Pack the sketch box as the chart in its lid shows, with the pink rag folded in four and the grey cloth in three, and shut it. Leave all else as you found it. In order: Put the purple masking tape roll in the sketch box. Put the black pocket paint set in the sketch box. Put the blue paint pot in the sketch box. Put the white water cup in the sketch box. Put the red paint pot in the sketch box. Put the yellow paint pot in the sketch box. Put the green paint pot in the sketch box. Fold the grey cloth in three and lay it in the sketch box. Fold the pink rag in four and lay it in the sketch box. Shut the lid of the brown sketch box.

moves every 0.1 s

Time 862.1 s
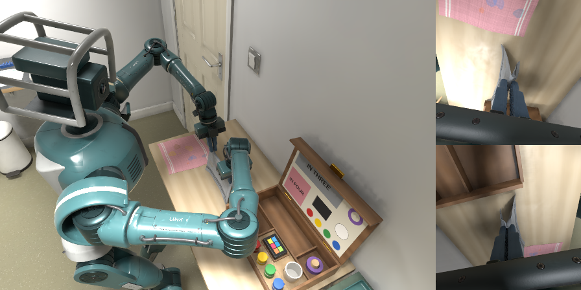C544 R513697413495598521409504459002e510637327 L495697452513598482591496542006e438625513

R525453499501498496500 L522452499501499497500
R533460493502499496500 L531457493502498495500
R542472486503499495500 L539470486503499494500
R547483480503499493500 L545482481504500494500
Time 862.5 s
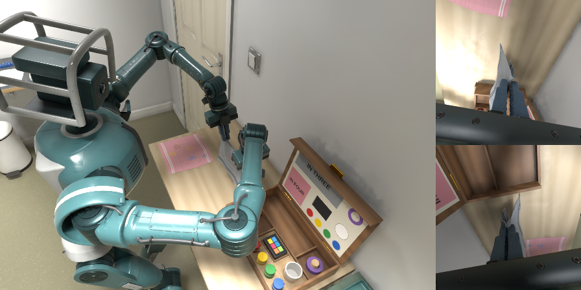C544 R528682410501597524410512457002e509629324 L509681448520597486590488542006e443616508

R548492473502500493500 L546491474503500494500
R547495468502501494500 L545495469502500494500e535494465
R543498464502500496500 L541497463502500495500
R538500460502500497500 L538499459502500496500
